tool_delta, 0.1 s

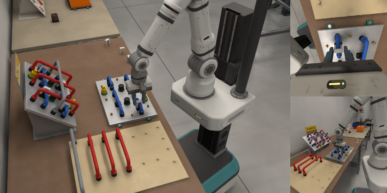R -30 922 1060, -1 100 0, -95 -1 -31, 33. Base. Camera 978, 0 64 77, 100 0 0

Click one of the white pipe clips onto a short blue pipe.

R500500500500500500509 B500500500
